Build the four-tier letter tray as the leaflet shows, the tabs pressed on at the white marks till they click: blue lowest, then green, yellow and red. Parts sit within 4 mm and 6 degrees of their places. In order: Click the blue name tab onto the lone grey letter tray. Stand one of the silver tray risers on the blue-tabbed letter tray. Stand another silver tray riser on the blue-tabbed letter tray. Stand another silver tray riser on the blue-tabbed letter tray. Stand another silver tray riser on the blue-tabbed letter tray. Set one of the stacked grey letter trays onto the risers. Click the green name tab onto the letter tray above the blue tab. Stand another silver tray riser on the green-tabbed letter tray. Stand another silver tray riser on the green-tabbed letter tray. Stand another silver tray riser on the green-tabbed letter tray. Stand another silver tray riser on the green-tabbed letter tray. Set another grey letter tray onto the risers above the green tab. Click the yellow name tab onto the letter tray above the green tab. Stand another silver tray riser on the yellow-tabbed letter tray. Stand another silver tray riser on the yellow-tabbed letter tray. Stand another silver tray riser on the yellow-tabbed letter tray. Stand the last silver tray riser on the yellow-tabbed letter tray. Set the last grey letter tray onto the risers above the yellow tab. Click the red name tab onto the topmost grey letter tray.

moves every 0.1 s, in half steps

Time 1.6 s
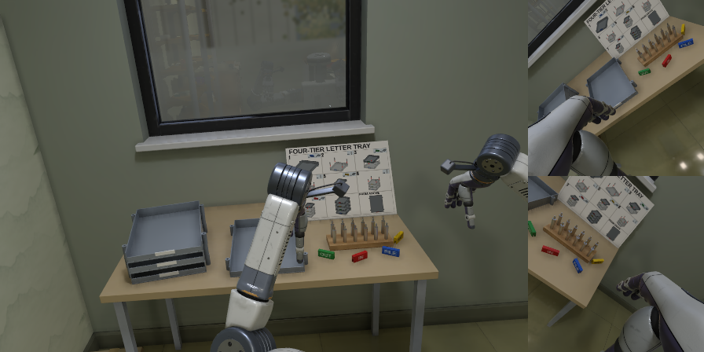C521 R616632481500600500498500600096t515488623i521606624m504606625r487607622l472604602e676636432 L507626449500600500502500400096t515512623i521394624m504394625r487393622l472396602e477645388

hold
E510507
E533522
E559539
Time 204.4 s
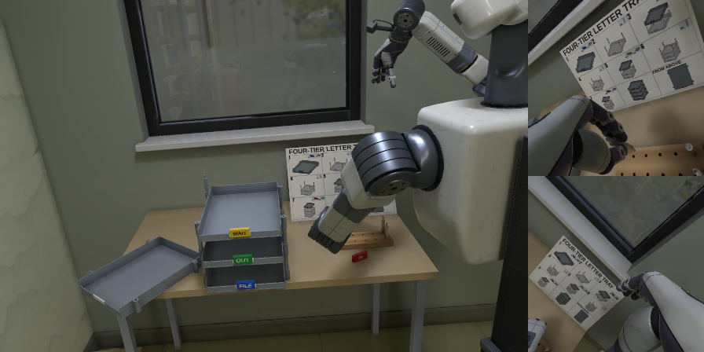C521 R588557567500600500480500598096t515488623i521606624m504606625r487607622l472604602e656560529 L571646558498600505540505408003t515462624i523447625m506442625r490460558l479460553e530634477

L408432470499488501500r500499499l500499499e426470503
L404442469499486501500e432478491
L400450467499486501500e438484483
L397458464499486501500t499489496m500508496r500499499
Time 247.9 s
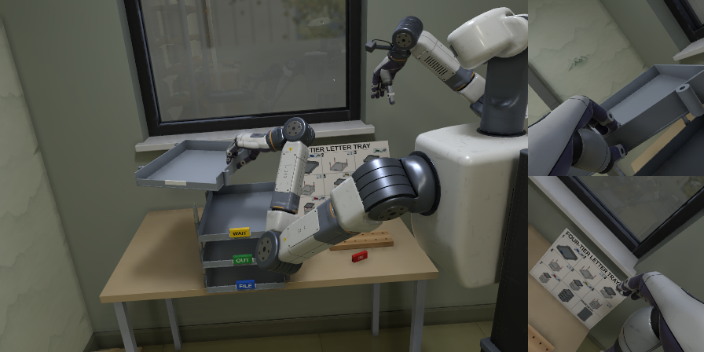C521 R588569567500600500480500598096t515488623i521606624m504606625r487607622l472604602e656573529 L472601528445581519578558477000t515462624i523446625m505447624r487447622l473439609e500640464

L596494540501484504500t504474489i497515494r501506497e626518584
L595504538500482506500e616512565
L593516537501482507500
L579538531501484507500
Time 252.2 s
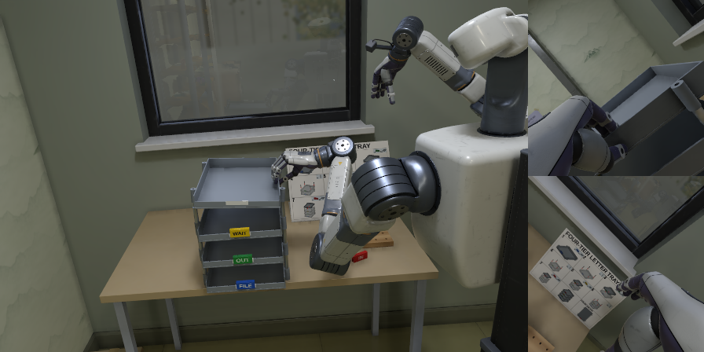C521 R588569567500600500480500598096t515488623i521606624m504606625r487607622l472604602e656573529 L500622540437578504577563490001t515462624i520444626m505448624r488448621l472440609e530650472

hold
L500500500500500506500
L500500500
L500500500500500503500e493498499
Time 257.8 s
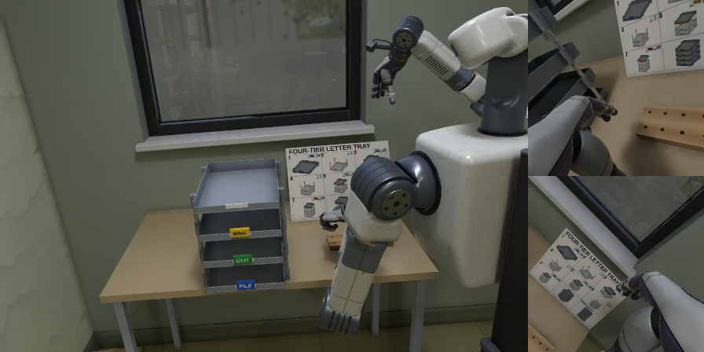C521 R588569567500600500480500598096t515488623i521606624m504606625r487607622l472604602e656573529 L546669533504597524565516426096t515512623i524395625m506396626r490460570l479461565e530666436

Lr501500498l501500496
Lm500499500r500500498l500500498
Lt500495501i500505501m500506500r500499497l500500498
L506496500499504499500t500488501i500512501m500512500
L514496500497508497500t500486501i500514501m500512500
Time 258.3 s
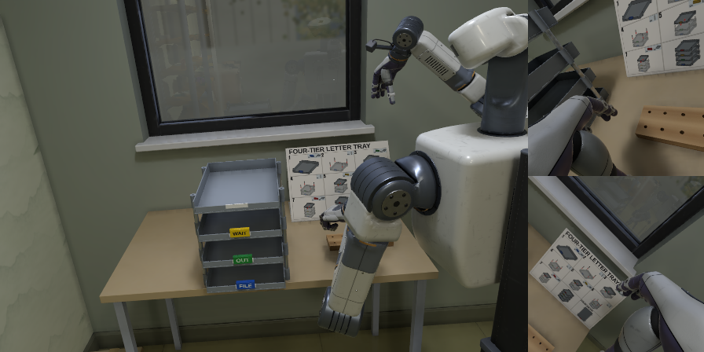C521 R588569567500600500480500598096t515488623i521606624m504606625r487607622l472604602e656573529 L546669533504597524565516426096t515509624i523398625m507398625r490460567l479461561e530666436

L538512496494520489500t500487500i500512500m500512500
L559534492490530482500t500488500i500511500m500512500
L565554492487534482500t500487500i500511500m500512500
L555564493489528486500t500487500i501511500m500512500
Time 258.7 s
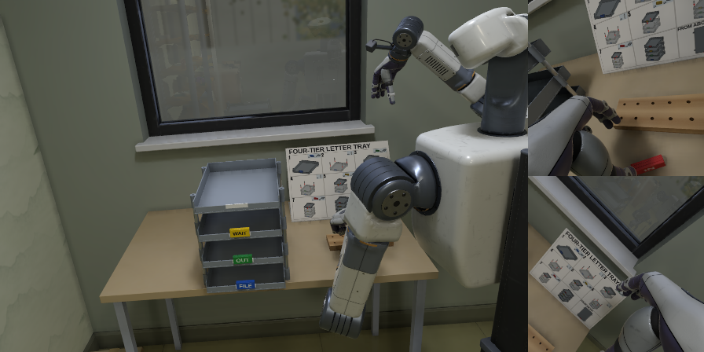C521 R588569567500600500480500598096t515488623i521606624m504606625r487607622l472604602e656573529 L555673532516597518554507416063t515492624i523415626m507414625r490460567l479461560e531666435

L535560496493518490500t500489500i500512500m500512500
L517546497497510494500t500491500i500512500m500512500
L506524500t500491500i500508500m500511500
L501510499t500493500i500506500m500505500
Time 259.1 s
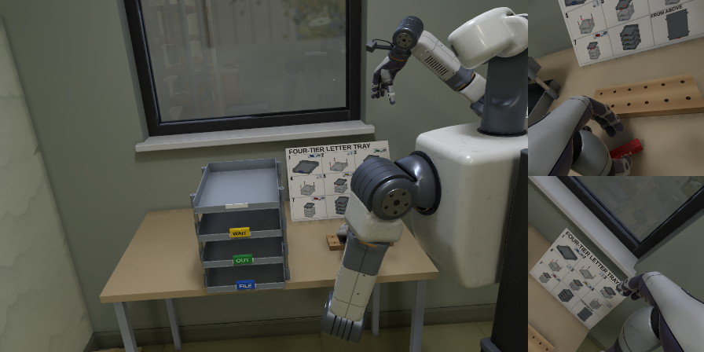C521 R588569567500600500480500598096t515488623i521606624m504606625r487607622l472604602e656573529 L562684531523597511543500410031t515477624i524431626m507431625r490460567l479461560e531666432

Lt500497500i500504500m500503500
Lt500501500i500502500
Lt500496499i500503499m500504499r500500499l500500499
L500506500t500497499i500502499m500501499
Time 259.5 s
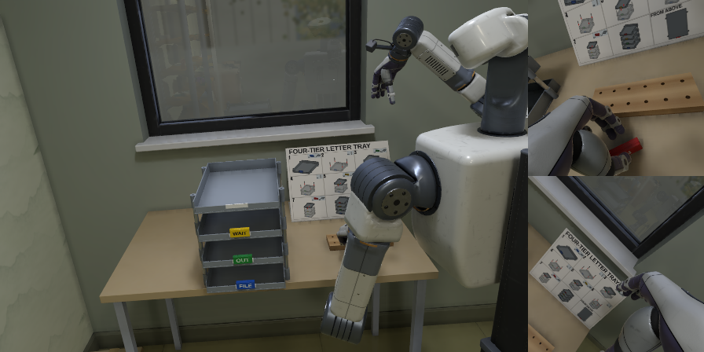C521 R588569567500600500480500598096t515488623i521606624m504606625r487607622l472604602e656573529 L562684531523597511543500410024t515474624i524434625m507434625r490460566l479461560e531666431

L500520500t500493499i500503499m500502499r500500498l500500498e492498494
L500528500t500497501i500503501m500504501r500500501l501500500e492498492
L499528499m500503501r500500501e496500490
L500520500t500498501i500504501m500504501
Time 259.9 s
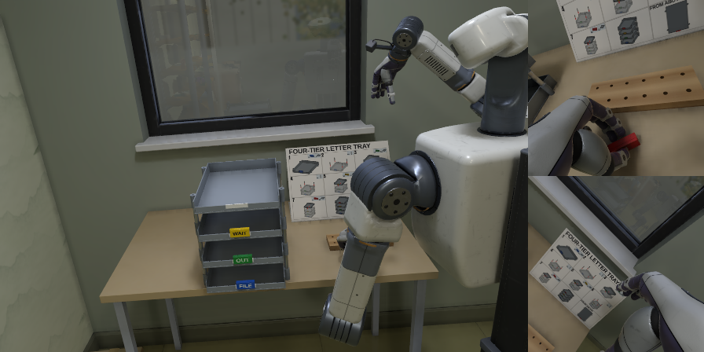C521 R588569567500600500480500598096t515488623i521606624m504606625r487607622l472604602e656573529 L562689531523597511543500410016t515469625i524438626m507438625r490460566l479461559e530666430

Lt500495500i500506500m500505500
Lt500494500i500507500m500506500
Lt500494500i500507500m500506500
Lt500495499i500503499m500502499
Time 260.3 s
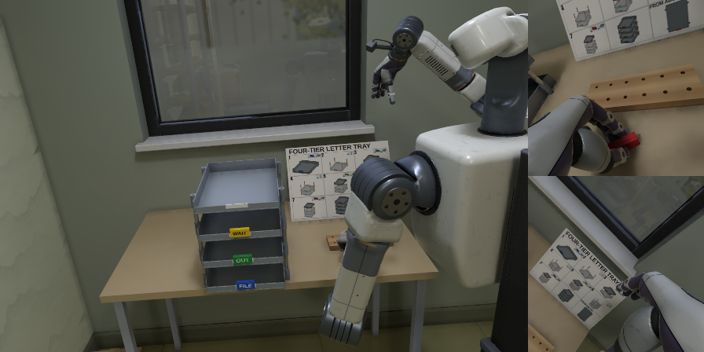C521 R588569567500600500480500598096t515488623i521606624m504606625r487607622l472604602e656573529 L562690531523597511543500410009t515467626i524443627m507442626r490460566l479461559e530666430

Lt501489496i499505497m499504497r500500498l500499499
Lt501483493i498507496m499506496r500500497l500500497
Lm499507496r500500497
Lt502483494i498509497m500508496r500500497l501500497
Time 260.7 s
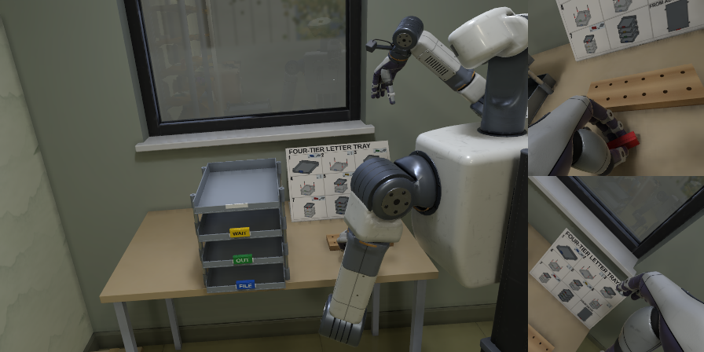C521 R588569567500600500480500598096t515488623i521606624m504606625r487607622l472604602e656573529 L562690531523597511543500410007t515465624i524443626m506442625r490460563l479461557e530666430

L500496500t502484495r500500497
L499472499r500500497l501499498
L497440497m499508497r500500497l500500498
L494410494500502500500
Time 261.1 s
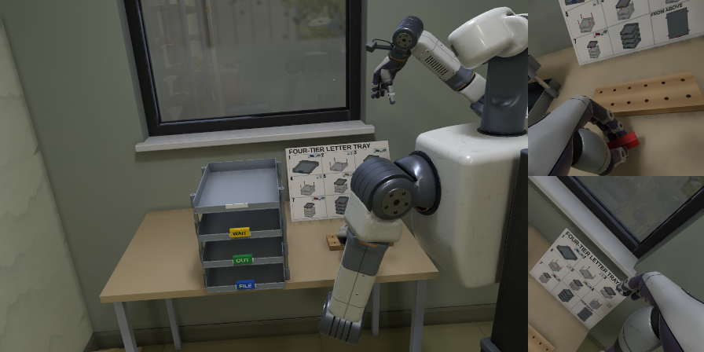C521 R588569567500600500480500598096t515488623i521606624m504606625r487607622l472604602e656573529 L562682531523597511543500410007t515465624i524443626m507443625r490460560l479460554e530666431

L492392489500504500500r500499497l500500498
L484386479
L477386472500504500500e480486545
L469390466500506500500r500499499l500499499
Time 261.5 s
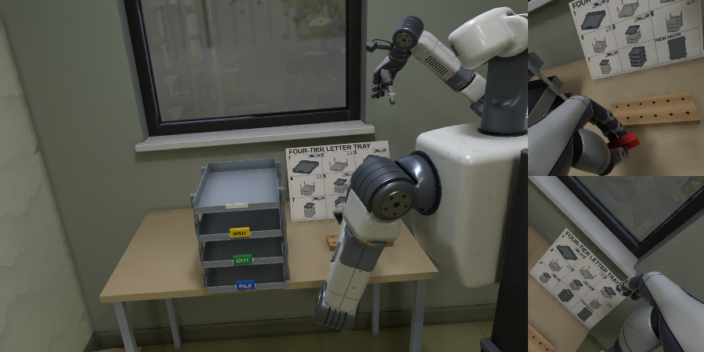C521 R588569567500600500480500598096t515488623i521606624m504606625r487607622l472604602e656573529 L558659526524597511541501409007t515465625i524443626m506443626r490459557l479460552e528665439

L462392462500508500500
L455398458497510500500
L448402453499512501500r499499499l500499499e459472547
L438408452500512500500e412452537
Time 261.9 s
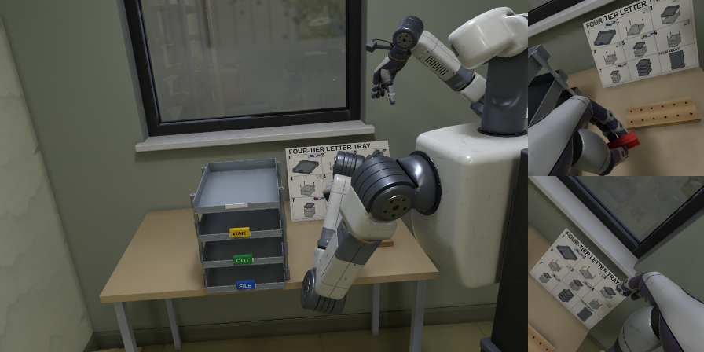C521 R588569567500600500480500598096t515488623i521606624m504606625r487607622l472604602e656573529 L549639517524597510535501406007t515465625i524443626m506443626r490458556l478459551e521660447

L429414452500512500500e366428518
L419420453499512501500e349410496
L415424455497514500500e359406469
L410430457499514499500e371406439
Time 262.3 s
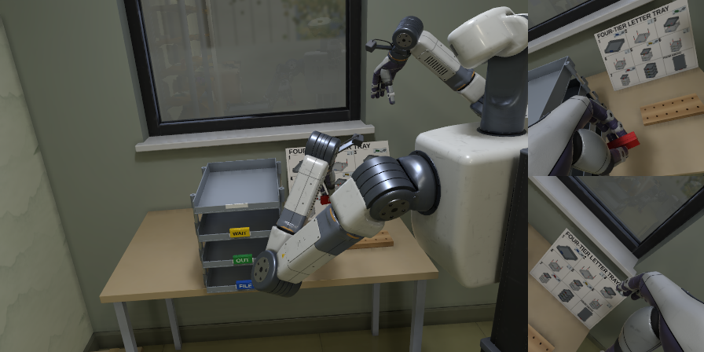C521 R588569567500600500480500598096t515488623i521606624m504606625r487607622l472604602e656573529 L533623508524597508526501403007t515465625i524443626m506443626r490458556l478458551e494645447

L405436462500514500500e386406414
L398440469500514500500e403406397
L395442474501512499500e425408397
L393446480501512499500e452430415
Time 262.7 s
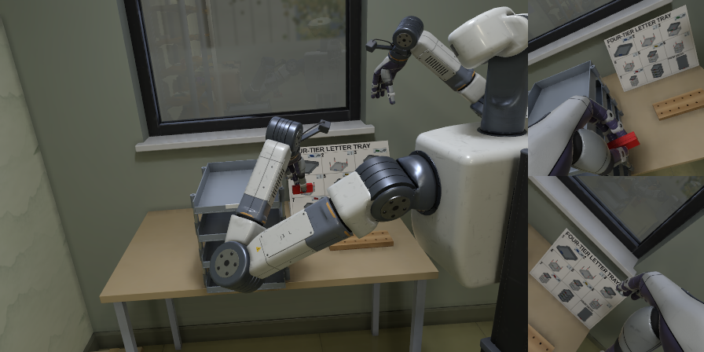C521 R588569567500600500480500598096t515488623i521606624m504606625r487607622l472604602e656573529 L513611502525597506517501402007t515465625i524443626m506443626r490458556l478458551e475626428

L394452484500512500500e472450438
L388458490500514500500e483462458
L385468493500514500500e489474475
L383482498500512500500
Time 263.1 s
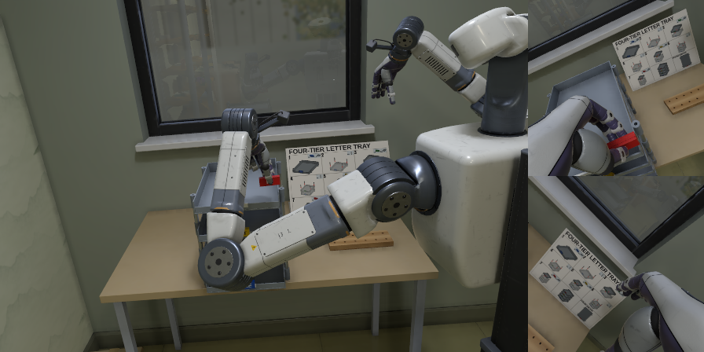C521 R589569567500600500480500598096t515488623i521606624m504606625r487607622l472604602e656573529 L493604499526597504509502400007t515465625i524443626m506443626r490458556l478458551e470618418

L384498503500510500500
L395526506501510501500
L411552507501508501500
L443564506499506501500
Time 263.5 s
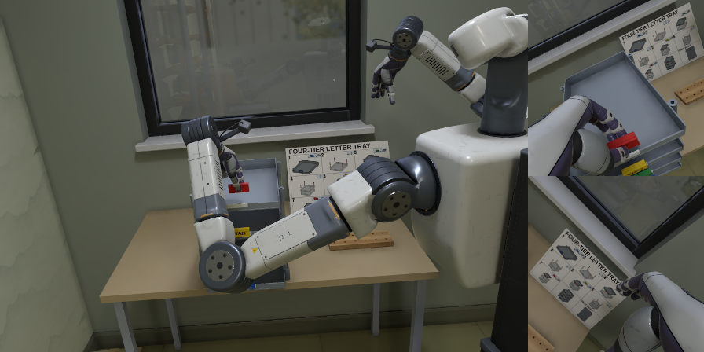C521 R588569567500600500480500598096t515488623i521606624m504606625r487607622l472604602e656573529 L470610500527596503501502400007t515465625i524443626m506443626r490458556l478458551e471619418

L475558503499502501500t503483495r500499500
L494536500
L500514500
hold
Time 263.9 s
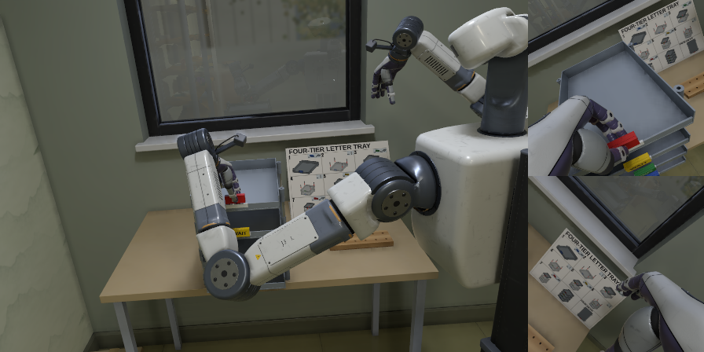C521 R588569567500600500480500598096t515488623i521606624m504606625r487607622l472604602e656573529 L469616500526597502501502400007t516465625i524443626m506443626r490457556l478458551e473623417

hold
hold
L503500500499500501500
L504500499
L504504499499500501500
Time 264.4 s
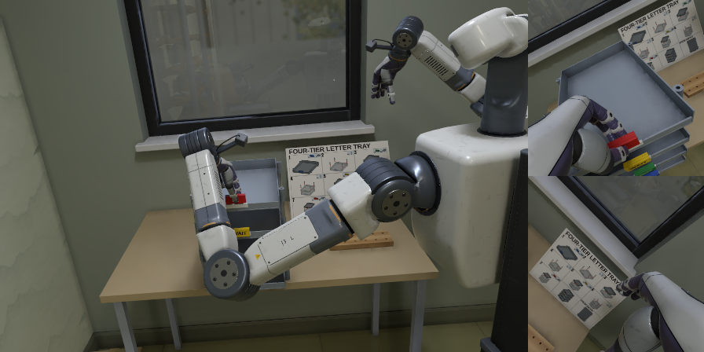C521 R588569567500600500480500598096t515488623i521606624m504606625r487607622l472604602e656573529 L469616500525597501501501400007t516465625i524443626m506443626r490457556l478458551e473623417

L503508500
L500512500
L500512500
L500500500
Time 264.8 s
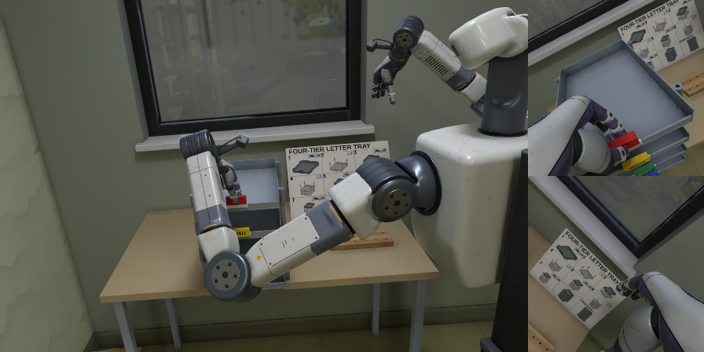C521 R589569567500600500480500598096t515488623i521606624m504606625r487607622l472604602e656573529 L469617500525597502501501400007t516465625i524443626m506443626r490457556l478458551e473624416

hold
hold
hold
hold
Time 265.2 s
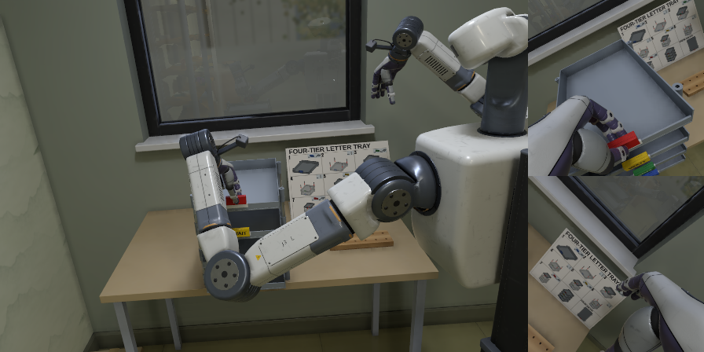C521 R588569567500600500480500598096t515488623i521606624m504606625r487607622l472604602e656573529 L469617500525597501501501400007t516465625i524443626m506443626r490457556l478458551e473623416

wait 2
L500502500
L500504500
hold
L500506500
hold
L500504500
L500502500
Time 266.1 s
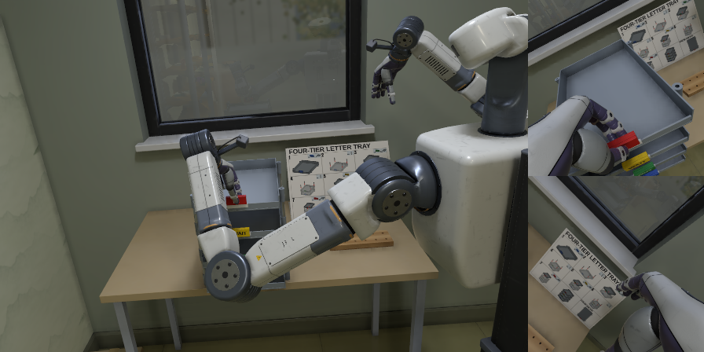C521 R589569567500600500480500598096t515488623i521606624m504606625r487607622l472604602e656573529 L469617500525597501501501400007t516465625i524443626m506443626r490457556l478458551e473624416

hold
L500502500
L499498499
L497500500
L499500501
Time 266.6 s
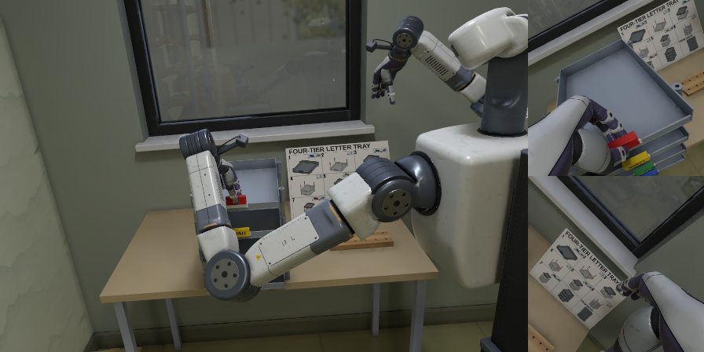C521 R588569567500600500480500598096t515488623i521606624m504606625r487607622l472604602e656573529 L469617500525597501501501400007t516465625i524443626m506443626r490457556l478458551e473623416

L501498504
hold
L500500503
L500506500
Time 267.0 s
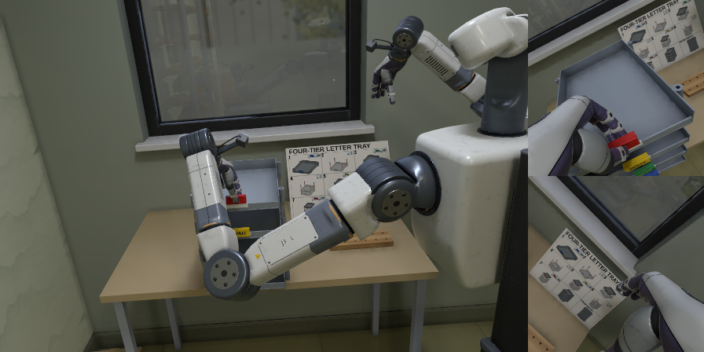C521 R588569567500600500480500598096t515488623i521606624m504606625r487607622l472604602e656573529 L469616501525597501501501400007t516465625i524443626m506443626r490457556l478458551e473623417

L500508500
L500508500
L500508500
L500506497497500500500
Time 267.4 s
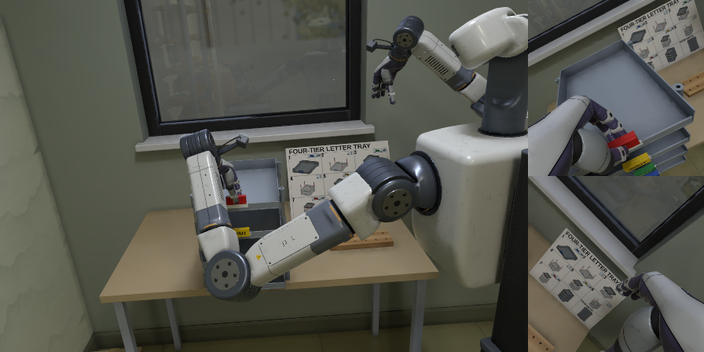C521 R589569567500600500480500598096t515488623i521606624m504606625r487607622l472604602e656573529 L469617501525597502501501400007t516465625i524443626m506443626r490457556l478458551e473624417

L501504499
L503504500
L504502499
L503500494
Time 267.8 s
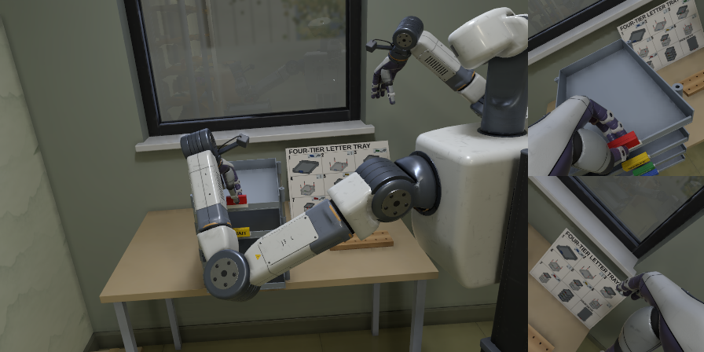C521 R588569567500600500480500598096t515488623i521606624m504606625r487607622l472604602e656573529 L470617500525597500501500400007t516465625i524443626m506443626r490457556l478458551e473623416

L501502496
L501500499
L499498499
L499498499t501483494
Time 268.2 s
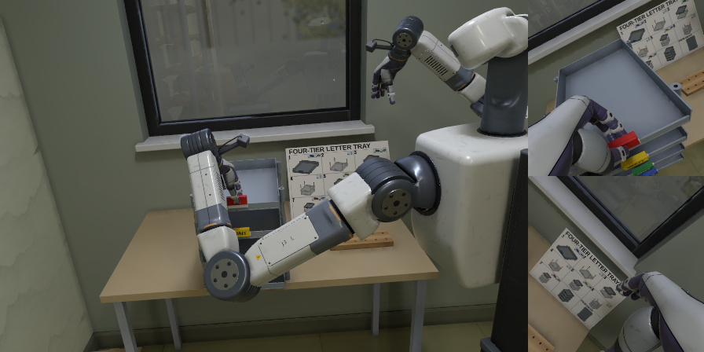C521 R588569567500600500480500598096t515488623i521606624m504606625r487607622l472604602e656573529 L470617500525597500501500400007t516465625i524443626m506443626r490457556l478458551e473623416

L499502499
L500506500
L500506500
L500506500
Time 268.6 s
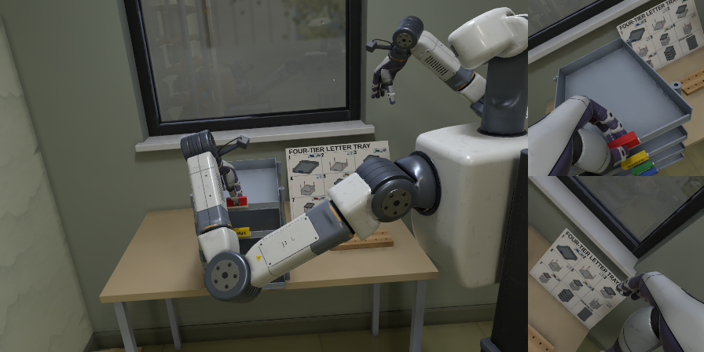C521 R588569567500600500480500598096t515488623i521606624m504606625r487607622l472604602e656573529 L470618500525597500501500400007t515465625i524443626m506443626r490457556l478458551e473624416

L500506500
L500506500
L500506500
L499506499
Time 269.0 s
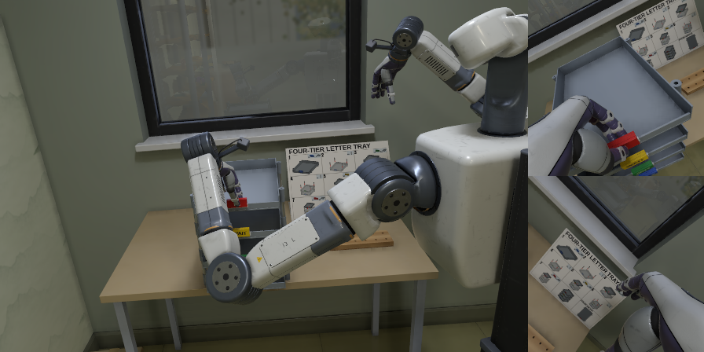C521 R588569567500600500480500598096t515488623i521606624m504606625r487607622l472604602e656573529 L470619500525597500501500400007t515465625i524443626m506443626r490457556l478458551e474625416

L499506499
L500506500
L500506500
L500508500
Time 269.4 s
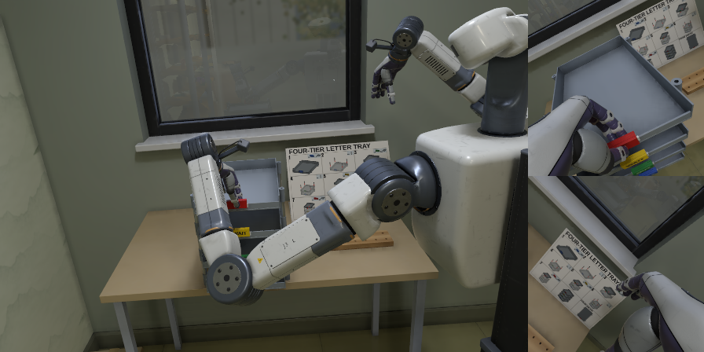C521 R588569567500600500480500598096t515488623i521606624m504606625r487607622l472604602e656573529 L469620500525597501501500400007t515465625i524443626m506443626r490457556l478458551e474625416

L500508500
L500508500
L500508500
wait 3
L500506500
L499500501500500500500
hold
L500502500
hold
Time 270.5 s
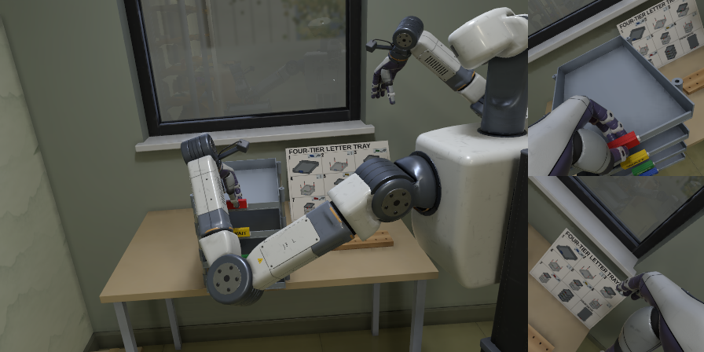C521 R588569567500600500480500598096t515488623i521606624m504606625r487607622l472604602e656573529 L469620500525597501501501400007t515465625i524443626m506443626r490457556l478458551e474626416

L500502500
hold
L500498500
L500496500
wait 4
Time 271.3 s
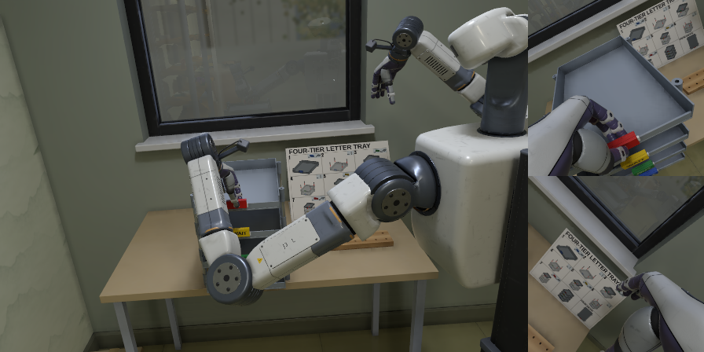C521 R588569567500600500480500598096t515488623i521606624m504606625r487607622l472604602e656573529 L469619500525597501501501400007t515465625i524443626m506443626r490457556l478458551e474625416

hold
Lt501490497i499506498m500504498
Lt500498500i500501500m500501500
Lt500502500i500498500m500498500
Lt500503500i500496500m500496500
Lt500507499i500492499m500492499r500501501l500501501
L499496499t500500499i500498500m500499500r500501502
